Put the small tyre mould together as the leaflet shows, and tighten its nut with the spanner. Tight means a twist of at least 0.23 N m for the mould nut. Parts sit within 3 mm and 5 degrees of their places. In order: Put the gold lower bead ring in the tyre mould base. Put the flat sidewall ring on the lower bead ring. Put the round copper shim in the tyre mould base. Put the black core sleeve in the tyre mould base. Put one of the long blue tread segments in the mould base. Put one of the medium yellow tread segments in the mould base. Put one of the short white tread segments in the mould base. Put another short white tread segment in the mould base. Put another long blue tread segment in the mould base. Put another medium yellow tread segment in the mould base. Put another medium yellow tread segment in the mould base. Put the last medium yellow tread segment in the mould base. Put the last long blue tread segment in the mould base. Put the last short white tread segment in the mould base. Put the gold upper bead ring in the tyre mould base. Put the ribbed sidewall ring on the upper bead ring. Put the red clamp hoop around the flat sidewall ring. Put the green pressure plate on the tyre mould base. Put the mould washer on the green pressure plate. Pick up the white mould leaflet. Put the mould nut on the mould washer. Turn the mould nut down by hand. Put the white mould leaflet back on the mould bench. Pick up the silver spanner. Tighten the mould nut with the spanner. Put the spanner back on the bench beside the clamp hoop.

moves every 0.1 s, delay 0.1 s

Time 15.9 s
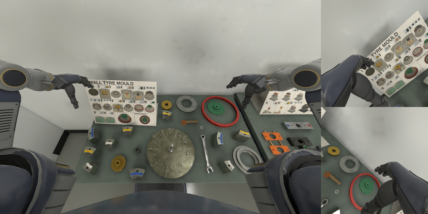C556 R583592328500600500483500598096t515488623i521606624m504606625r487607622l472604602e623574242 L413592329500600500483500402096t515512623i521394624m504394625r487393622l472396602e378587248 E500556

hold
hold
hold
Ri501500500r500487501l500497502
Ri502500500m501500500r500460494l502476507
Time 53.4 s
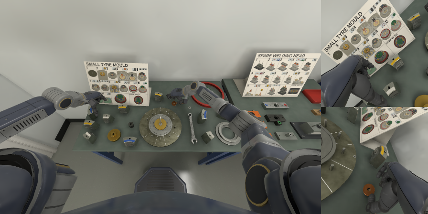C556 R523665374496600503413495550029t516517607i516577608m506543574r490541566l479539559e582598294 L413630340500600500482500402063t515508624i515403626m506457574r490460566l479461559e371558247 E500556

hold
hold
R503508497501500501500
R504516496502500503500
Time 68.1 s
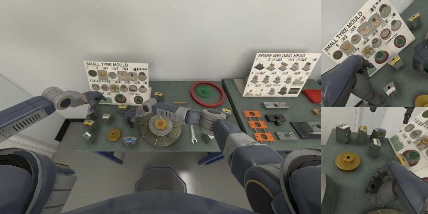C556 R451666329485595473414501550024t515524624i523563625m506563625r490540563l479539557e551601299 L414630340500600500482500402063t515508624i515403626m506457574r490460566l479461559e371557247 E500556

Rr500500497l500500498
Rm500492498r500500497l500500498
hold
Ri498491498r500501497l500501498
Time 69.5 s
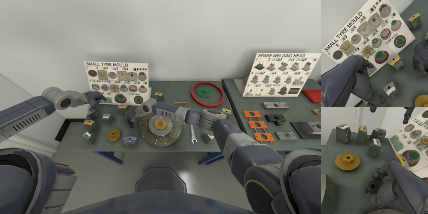C556 R451666329485595473414501550024t515524624i524562626m506563625r490543555l478542551e551601300 L414630340500600500482500402063t515508624i515403626m506457574r490460566l479461559e371557247 E500556

hold
R501495499
R501489499
R501480499e505491506
R501472499e506488508
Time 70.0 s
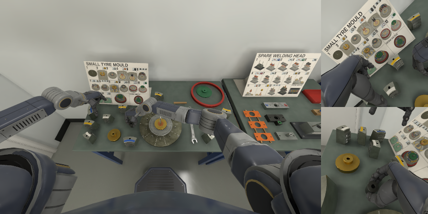C556 R451663329485595473414501551024t515524624i524562626m506563625r490543555l478542551e552601300 L414630340500600500482500402063t515508624i515403626m506457574r490460566l479461559e371557247 E500556

R501468499e506488508
R501468499e505488508
R501468499e504488508
R501468499e503487508
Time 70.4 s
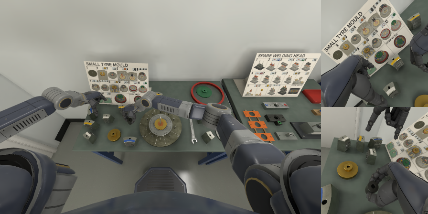C556 R451651329485595473414500551024t515524624i524562626m506563625r490543555l478542551e555596304 L414630340500600500482500402063t515508624i515403626m506457574r490460566l479461559e371557247 E500556

R501468499e503487507
R501468499e502487507
R502468499e503486507
R506469498e505487506
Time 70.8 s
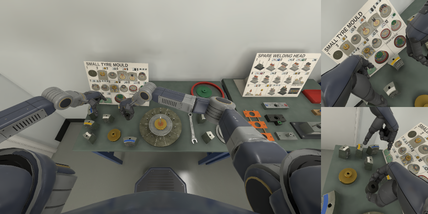C556 R451637329485595473414500551024t515524624i524562626m506563625r490543555l478542551e556590307 L414630340500600500482500402063t515508624i515403626m506457574r490460566l479461559e371557247 E500556

R516474498500500500500e514491503
R528480499e524496499
R542488499e535502492
R553496499e543506485
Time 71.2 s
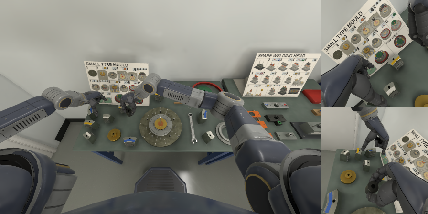C556 R457625329485595474414500551024t515524624i524562626m506563625r490543556l478542551e563586308 L414630340500600500482500402063t515508624i515403626m506457574r490460566l479461559e372557247 E500556

R557500499500500500500e545508480
R557500499e543507477
R555501498e539507474
R551504498e534507473
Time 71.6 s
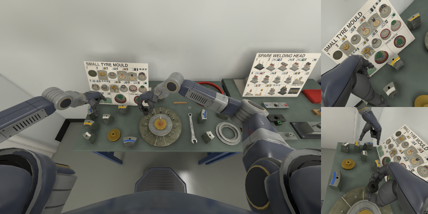C556 R481624329484595474414499551024t515524624i524562626m506563625r490543555l478542551e583589299 L413630340500600500482500402063t515508624i515403626m506457574r490460566l479461559e371557247 E500556

R537511498t502516497i498490497e523508478
R522516499e511508485
R510512499
hold
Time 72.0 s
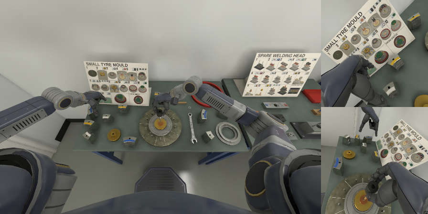C556 R497629329484595474414499551024t516523625i524562626m506563625r490543555l478542551e594593289 L413630340500600500482500402063t515508624i515403626m506457574r490460566l479461559e371557248 E500556

hold
hold
R500501499501500500500
R500503500
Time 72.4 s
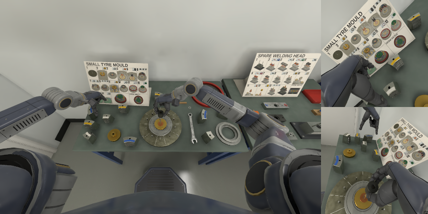C556 R498630329485595474414500551024t516523625i524562626m506562625r490543555l478542551e594593289 L413630340500600500482500402063t515508624i515403626m506457574r490460566l479461559e371557247 E500556

R501505499501500500500
R501507499
R501512499
R501517499
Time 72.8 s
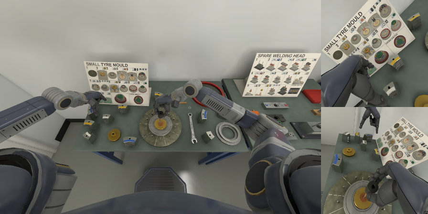C556 R498632329485596475414499551024t516523625i524562626m506562625r490543555l478542551e594595288 L413630340500600500482500402063t515508624i515403626m506457574r490460566l479461559e371557247 E500556

R501521499
R500523499
R501525499e497508495
R501525499
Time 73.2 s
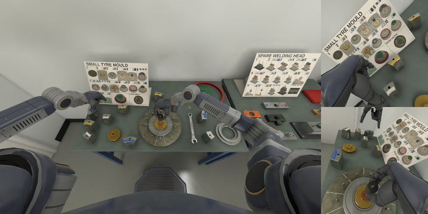C556 R498643329485596475414500551024t516523625i524562626m506562625r490543555l478542551e592600285 L413630340500600500482500402063t515508624i515403626m506457574r490460566l479461559e371558248 E500556

R501524499
R501523499
R501518498
R501512498
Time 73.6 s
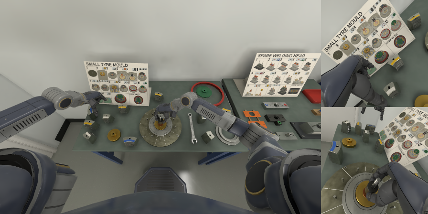C556 R498653329485596475414500551024t516523625i524562626m506562625r490543555l478542551e590603282 L413630340500600500482500402063t515508624i515403626m506457574r490460566l479461559e371557247 E500556

R501506499t500516496
hold
hold
hold
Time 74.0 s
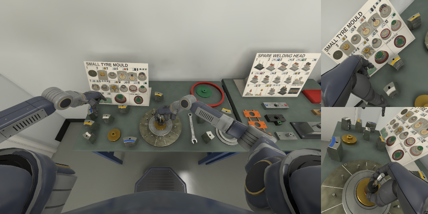C556 R498656329485596475414500551024t515523625i524562626m506562625r490543555l478542551e590604281 L413630340500600500482500402063t515508624i515403626m506457574r490460566l479461559e371557247 E500556

Rt501508499i499495499m500497499
Rt501500500i500500501m500499500
Rt500499500i500501500m500501500
R501500499t500498500i500502500m500503500
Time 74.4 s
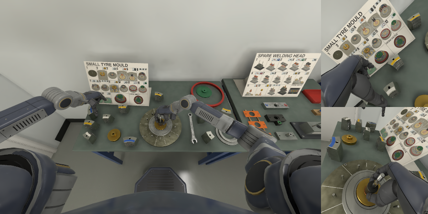C556 R498656329485596475414500551027t515522625i524563627m506563626r490543555l478542551e590604281 L413630340500600500482500402063t515508624i515403626m506457574r490460566l479461559e371557247 E500556

Rt500497500i500504499m500504500
Rt500493500i500512499m500510500r500499502l500499501
Rt500487499i500518499m500516499r500496504l500499503
Rt500481499i500522499m500522499r500499505
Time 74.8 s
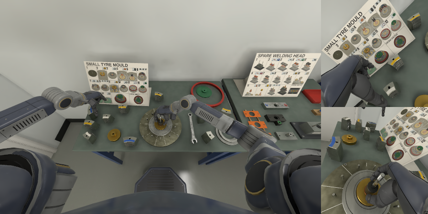C556 R498657329485596475414500551046t515514625i524576626m506575626r490541558l478541552e590605281 L413630340500600500482500402063t515508624i515403626m506457574r490460566l479461559e371557248 E500556

Rt500487500i500516500m500517500r500499503l501499506
Rt500494500r500501504
Rr500500504l500500503
Rt500501500l500500502
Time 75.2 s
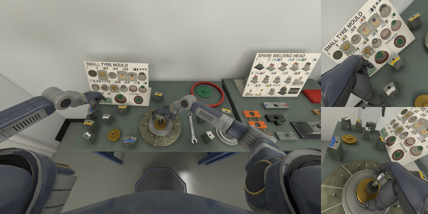C556 R498657329485596475414500551075t515502624i524592626m506591626r490541563l478540558e590605281 L413630340500600500482500402063t515508624i515403626m506457574r490460566l479461559e371557248 E500556

Rr500500502
hold
R501498499r500499501l501499501
Rr500499501
R500492499
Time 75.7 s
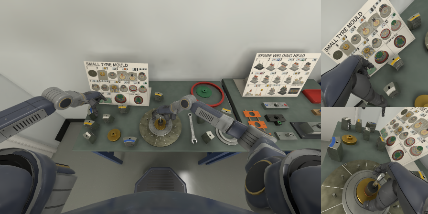C556 R498656329485596475414500551074t515502624i524592626m506591626r490540565l479539560e590604281 L413630340500600500482500402063t515508624i515403626m506457574r490460566l479461559e371557248 E500556

R499481498e504491507
R496473496
R492472492
R486475488501505499500
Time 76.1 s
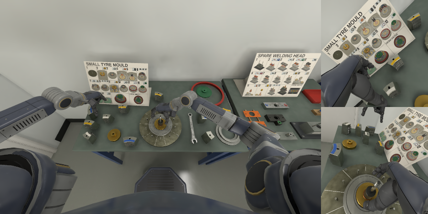C556 R496646328485596475414499551074t515502624i524592626m506591626r490540566l479539560e591601284 L413630340500600500482500402063t515508624i515403626m506457574r490460566l479461559e371557247 E500556

R481479484503515497500
R475485479505523496500
R468491475506526495500
R464495474505527494500
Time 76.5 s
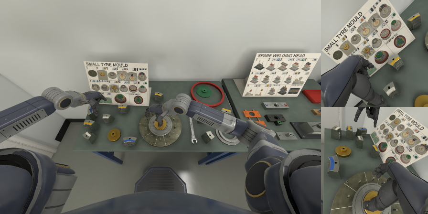C556 R487640321485598484429500571074t515502624i524592626m506591626r490540566l479539560e589602286 L413630340500600500482500402063t515508624i515403626m506457574r490460566l479461559e371557248 E500556

R462498474505527494500
R462499474504527493500
R464501474503527492500e427497521
R465504474503527492500e426482525
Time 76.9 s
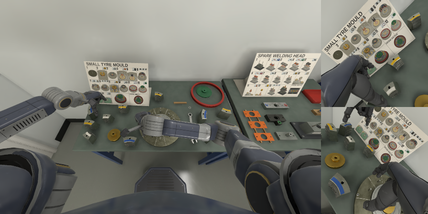C556 R470639310491599495464501593074t515502624i524592626m506591626r490540566l479539560e565610290 L413630340500600500482500402063t515508624i515403626m506457574r490460566l479461559e371557248 E500556

R468506477502526493500e428480515
R473510480501522494500e438488499
R481517484501513497500
R489521489
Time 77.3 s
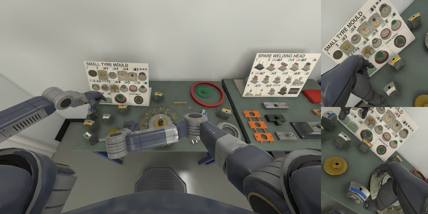C556 R457644301500600500500500600074t515502624i524592626m506591626r490540566l479539560e532603295 L414630340500600500482500402063t515508624i515403626m506457574r490460566l479461559e372557248 E500556

R496514495
hold
R501500499
hold
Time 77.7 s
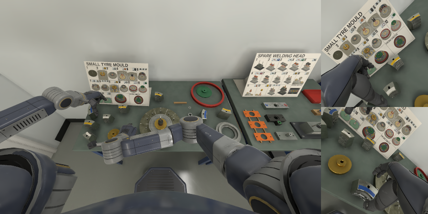C556 R455648300500600500500500600074t515502624i524592626m506591626r490540566l479539560e530604293 L414630340500600500482500402063t515508624i515403626m506457574r490460566l479461559e371557248 E500556

hold
hold
R501510498500501500500t500508500i500493500m500492500
R501522498t500512500i500490500m500488500
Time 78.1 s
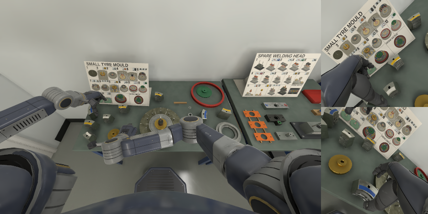C556 R455648300500600500500500600074t515502624i524591626m506591626r490540566l479539560e530604293 L414630340500600500482500402063t515508624i515403626m506457574r490460566l479461559e372557248 E500556

R500525498500501500500t500511500i500490500m500488500
R500523499t500510500i500490500m500488500
R501518499t500510500i500489500m500487500e501502498
R501513499t500509500i500487500m500487500
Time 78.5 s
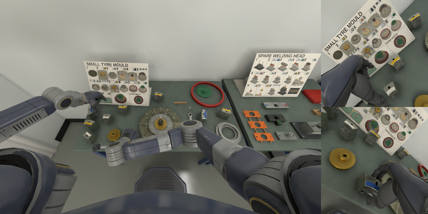C556 R455659299501600500502500600045t515517625i524577626m506575626r490540566l479539560e531608290 L414630340500600500482500402063t515508624i515403626m506457574r490460566l479461559e372557248 E500556

R501507499t500510499i500487499m500500499
Rt501515496i499493498m500492496r500500499l500501498
Rt503533489i498487495m499484493r500500497l500500497
Rt505544481i497479492m499477490l501500497
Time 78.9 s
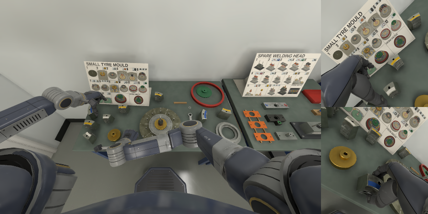C556 R455662300500600500502500600037t515520624i524572626m506572625r490540565l479539559e531608290 L414630340500600500482500402063t515508624i515403626m506457574r490460566l479461559e371558248 E500556

Rt505542482i497478493m499477491r500500497l501500497
Rt505542483i497476493m499476491r500500497
Rr500500497l500500498
Rt504542482r500500497l500500498
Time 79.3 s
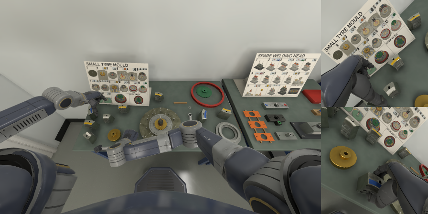C556 R455662300500600501502499600034t515522624i524572625m506571625r490540561l479539555e531608290 L414630340500600500482500402063t515508624i515403626m506457574r490460566l479461559e372557248 E500556

hold
Rr500501497l500501498
hold
hold
Rr499501499l500501499
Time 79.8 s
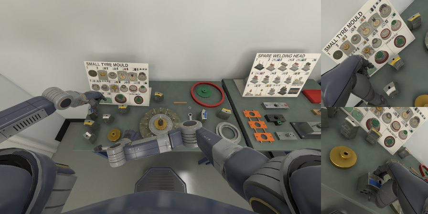C556 R455662300500600501502499600034t515522624i524572625m506571625r490541557l478541552e531608290 L414630340500600500482500402063t515508624i515403626m506457574r490460566l479461559e372557248 E500556

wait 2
R501496498r500502499l500501499
R501491498
R501481500
R502472502
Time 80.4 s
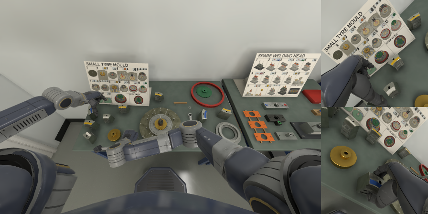C556 R455660299501600500502500600034t515522624i524572625m506571626r490543556l478542551e531607290 L414630340500600500482500402063t515508624i515403626m506457574r490460566l479461559e372557248 E500556

R506470506
R512474513e509492512
R520482524e521494513
R527488533500499500500e531497511
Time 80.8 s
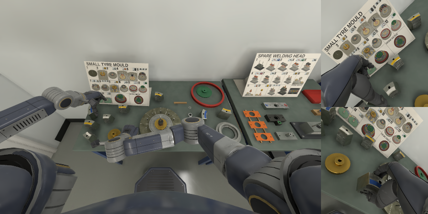C556 R457650302500600500502500600034t515522624i524572625m506571626r490543556l478542551e533605293 L414630340500600500482500402063t515508624i515403626m506457574r490460566l479461559e372557248 E500556

R533493539e537498509
R535497541501499500500e539497507
R535498542e538496505
R535498542501499500500e536496503
